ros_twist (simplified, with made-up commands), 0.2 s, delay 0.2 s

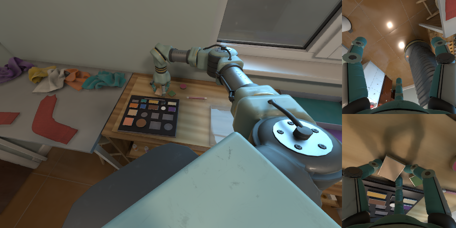R 592 -319 26, 0 0 -100, -78 -62 0, 45, tips 0 -49 147, 18 11 147, -18 11 147. L 426 511 342, -1 0 -100, 70 -71 0, 142, tips 0 82 147, 71 -41 147, -71 -41 147. Base. Head -34 54. Camera 87 -39 598, 48 -33 -81, -56 -83 0

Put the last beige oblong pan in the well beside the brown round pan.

right_twist: {linear: {x: 0.000, y: 0.000, z: 0.000}, angular: {x: 0.00, y: 0.00, z: 0.00}}
right_gripper: {position: 0.024}
right_thumb: {thumb_x: 0.000, thumb_y: 0.021, thumb_z: -0.001}
right_index: {index_x: -0.020, index_y: -0.015, index_z: -0.009}
right_middle: {middle_x: 0.019, middle_y: -0.014, middle_z: -0.011}
left_twist: {linear: {x: 0.000, y: 0.000, z: 0.000}, angular: {x: 0.00, y: 0.00, z: 0.00}}
left_gripper: {position: 0.142}
left_thumb: {thumb_x: 0.000, thumb_y: 0.000, thumb_z: 0.000}
left_index: {index_x: 0.000, index_y: 0.000, index_z: 0.000}
left_middle: {middle_x: 0.000, middle_y: 0.000, middle_z: 0.000}
cmd_vel: {linear: {x: 0.000, y: 0.000}, angular: {z: 0.00}}
head: {pan: 0.00, tilt: 0.00}
